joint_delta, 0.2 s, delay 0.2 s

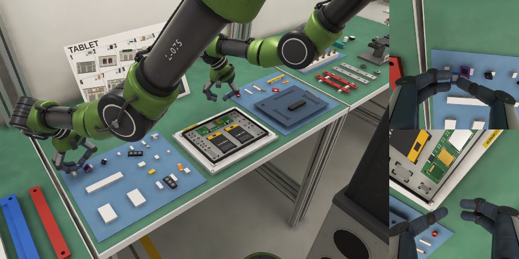R joints -13 24 57 -22 -114 -35, 541 -156 57, 1 0 -100, 71 71 1, 20, tips 0 -19 130, 12 18 131, -12 18 131. L joints 28 27 48 35 -95 59, 545 396 32, 0 0 -100, 0 -100 0, 7, tips 0 12 128, 12 -12 130, -12 -12 130. Torso joints 814. Base. Camera -180 516 722, 61 -47 -64, -60 -80 2

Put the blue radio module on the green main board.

R592607318642513734501t500500500i500500500m500499500 L397378704533493630496t500498499i500502499m500501500 B500500500
